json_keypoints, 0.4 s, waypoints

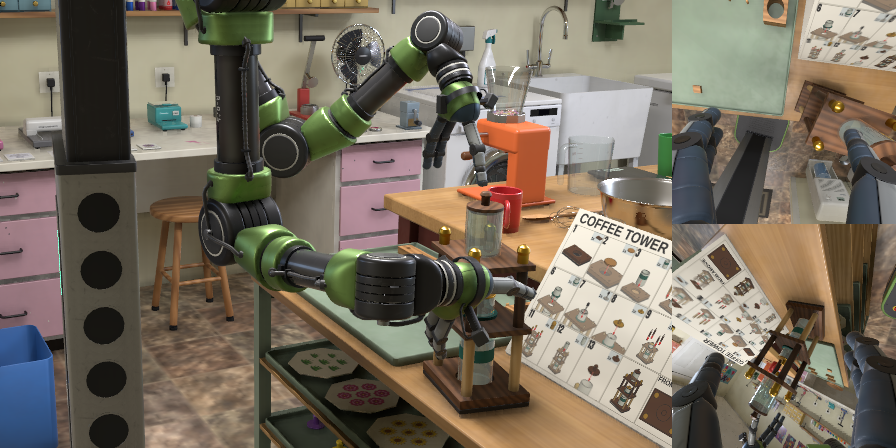R 379 -442 226, 57 54 -62, -81 22 -55, 126, tips 0 -75 146, 12 74 147, -12 74 147. L 496 -70 353, 2 0 -100, 20 -98 0, 126, tips 0 75 145, 12 -74 147, -12 -74 146. Base. Camera -198 -1606 725, 28 92 -27, 96 -29 2
{"right": {"points": [310.6, -506.5, 300.5, 437.8, -458.2, 265.7, 319.9, -426.2, 185.6], "thumb": [0.0, -74.9, 145.6], "index": [11.5, 73.6, 146.7], "middle": [-11.5, 73.6, 146.7]}, "left": {"points": [493.5, -70.0, 473.2, 510.9, -141.1, 353.3, 481.3, 2.0, 353.2], "thumb": [0.0, 75.0, 145.4], "index": [11.5, -74.1, 146.5], "middle": [-11.5, -74.1, 146.4]}, "base": [0.0, 0.0, 0.000]}

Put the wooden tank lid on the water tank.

{"right": {"points": [310.6, -506.1, 300.6, 437.9, -457.8, 265.7, 320.0, -426.0, 185.6]}, "left": {"points": [509.4, 12.3, 422.5, 527.6, -58.0, 302.2, 492.7, 83.8, 302.7], "thumb": [0.0, 74.5, 146.0], "index": [11.5, -74.4, 146.4], "middle": [-11.5, -74.1, 146.3]}}
